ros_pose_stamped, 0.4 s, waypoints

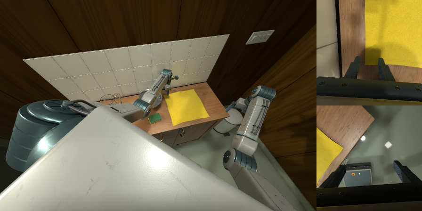R 679 -229 981, 0 0 -100, 0 -100 0, 110. L 707 306 856, 5 -6 -100, -72 -70 0, 40. Camera 117 38 1594, 47 29 -83, 52 -85 0
right_pose: {position: {x: 0.6793, y: -0.2291, z: 0.9808}, orientation: {x: 1.000, y: 0.000, z: -0.001, w: 0.000}}
right_gripper: {position: 0.1100}
left_pose: {position: {x: 0.7071, y: 0.3061, z: 0.8555}, orientation: {x: 0.920, y: -0.390, z: 0.035, w: 0.016}}
left_gripper: {position: 0.0403}

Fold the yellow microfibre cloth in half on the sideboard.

right_pose: {position: {x: 0.6793, y: -0.2292, z: 0.9808}, orientation: {x: 1.000, y: 0.000, z: 0.000, w: 0.000}}
left_pose: {position: {x: 0.7072, y: 0.3033, z: 0.8143}, orientation: {x: 0.918, y: -0.394, z: 0.034, w: 0.016}}
